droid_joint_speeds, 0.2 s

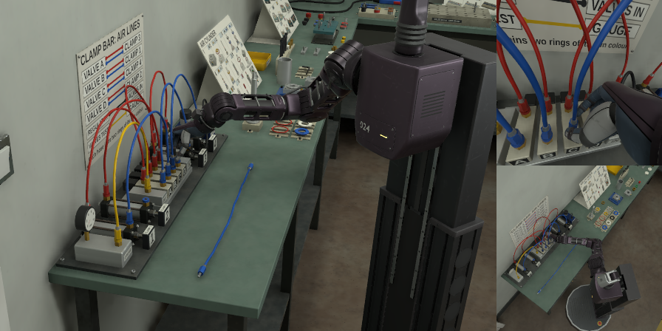R joints -29 44 35 107 26 -59 84, 359 -528 104, 51 14 -85, 21 -98 -4, 12, tips 13 22 104, 13 55 105, 6 36 57, -8 34 51, -18 33 47. Torso joints 772. Base. Camera 1131 990 924, -50 -74 -45, -84 55 3

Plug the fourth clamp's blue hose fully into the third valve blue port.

[-0.03, 0.05, -0.02, 0.04, -0.04, -0.02, -0.07, 0.88, 0.000, 0.000, 0.000, 0.000, 0.000, 0.000, 0.000, 0.000, 0.000, 0.000, -0.003, 0.008, 0.000, 0.000, 0.000, 0.000, 0.000, 0.000, 0.00]
